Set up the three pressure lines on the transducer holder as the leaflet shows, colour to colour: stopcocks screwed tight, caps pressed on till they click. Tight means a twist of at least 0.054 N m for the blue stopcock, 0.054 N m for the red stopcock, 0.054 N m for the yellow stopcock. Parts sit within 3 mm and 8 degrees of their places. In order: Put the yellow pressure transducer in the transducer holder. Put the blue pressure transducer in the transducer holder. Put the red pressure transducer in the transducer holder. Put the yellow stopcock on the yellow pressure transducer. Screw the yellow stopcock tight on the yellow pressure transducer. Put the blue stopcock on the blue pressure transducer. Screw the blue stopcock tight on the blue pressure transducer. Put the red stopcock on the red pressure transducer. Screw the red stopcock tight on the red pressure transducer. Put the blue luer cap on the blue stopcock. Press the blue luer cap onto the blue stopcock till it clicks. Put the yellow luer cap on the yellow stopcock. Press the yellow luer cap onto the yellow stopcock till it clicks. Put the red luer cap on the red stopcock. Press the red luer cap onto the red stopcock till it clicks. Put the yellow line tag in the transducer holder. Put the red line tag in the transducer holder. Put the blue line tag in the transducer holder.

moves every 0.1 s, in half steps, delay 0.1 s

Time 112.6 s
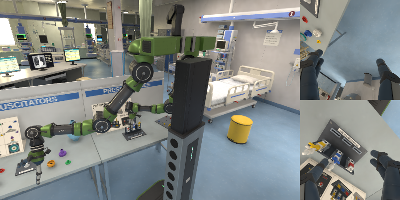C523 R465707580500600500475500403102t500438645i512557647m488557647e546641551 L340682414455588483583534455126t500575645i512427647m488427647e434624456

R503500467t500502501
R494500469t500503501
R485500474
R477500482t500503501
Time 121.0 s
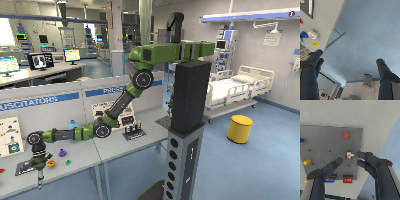C523 R565720670500600501563499578032t500475645i512524646m488524646e573638601 L340692414455588483583534455126t500575645i512427647m488427647e434633456

hold
hold
R502510496
R502518494498498499500 L503498499
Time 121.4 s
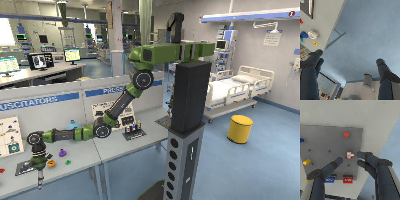C523 R565720669500600501563499578032t500475645i512524646m488524646e573638601 L340692414455588483583534455126t500575645i512427647m488427647e434633456

R503532493
R505540493t500502500i500498500m500498500
R502540494t500503500
R502532496m500497500
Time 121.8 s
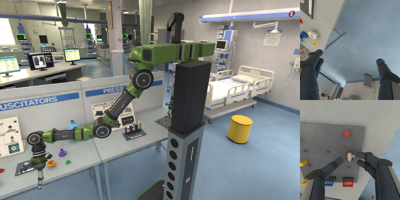C523 R565725669500600500562500578030t500476645i512523646m488523646e573637602 L340692414455588483583534455126t500575645i512427647m488427647e434633456

R500522500t500504500i500496500m500496500
R501516498t500504500m500496500
Rt500504500i500496500m500496500
Rt500504500i500496500m500496500
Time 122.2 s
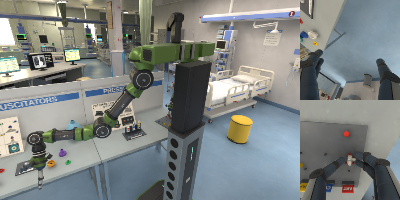C523 R565729669500600500562500578022t500480645i512520646m488519646e573635605 L340692414455588483583534455126t500575645i512427647m488427647e434633456

Rt500504500i500496500m500496500
Rt500504500i500496500m500496500
Rt500504500i500496500m500495500
Rt500499500i500496500m500501500
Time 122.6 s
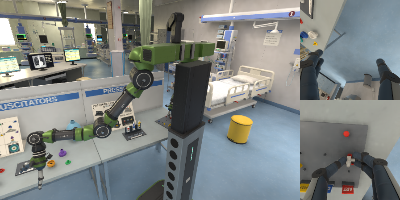C523 R565729668500600500562500578014t500484645i512515646m488516647e573635605 L340692414455588483583534455126t500575645i512427647m488427647e434633456

Rt500499500i500496501m500501500
Ri500496501
Ri500495500
Ri500494500
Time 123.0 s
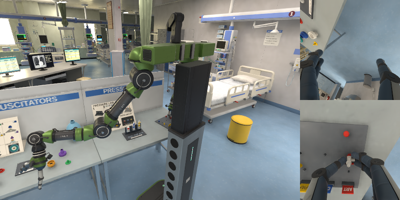C523 R565729668500600500562500578013t500484645i512511647m488517647e573635605 L340692414455588483583534455126t500575645i512427647m488427647e434633456

Ri500497500m500499500
Rt500504499i500498499m500496499
Rt500506498i500497498m500495498
Rt500504498
